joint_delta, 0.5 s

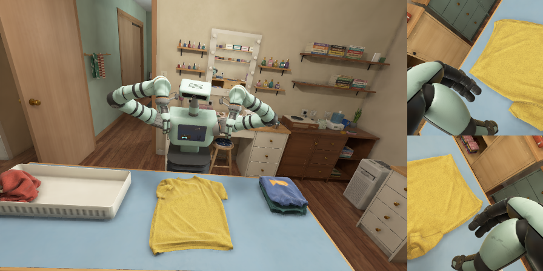R joints 130 74 -68 107 150 -118 91, 427 -147 1165, -23 -7 -97, 93 27 -24, 39, tips 13 14 105, 18 65 105, 3 65 106. L joints 120 74 -55 109 152 -127 98, 425 165 1162, -22 6 -97, -94 26 23, 39, tips 12 -13 104, 17 -66 105, 3 -65 106. Torso joints 159. Base. Camera 1255 -63 1514, -91 12 -41, 8 99 11

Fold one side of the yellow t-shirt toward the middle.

R505504500506504499504499t500500500i500500500 L506503499506506499505501t500499500i500500500 B528495500
